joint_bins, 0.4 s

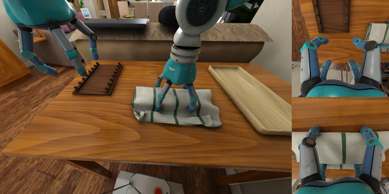R joints 97 22 -108 96 -88 55 40, 393 -32 18, 0 0 -100, -64 -77 0, 122, tips 0 -69 124, 68 0 123, 0 66 124, -65 0 124. L joints 121 58 -127 135 -92 47 52, 344 215 139, 9 1 -100, 78 -63 6, 79, tips 0 46 123, 46 0 123, 0 -46 123, -46 0 123. Torso joints 388. Base. Head 10 45. Camera 158 14 241, 70 12 -71, 17 -98 0

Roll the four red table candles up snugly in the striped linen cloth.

129 129 129 129 129 129 128 213 128 129 128 127 128 128 128 127 128 129 128 128 128 128 128 128 128 128 128 160 128 128 128 128 128 128 128 128 128 128 128 128 128 128 128 128 128 128
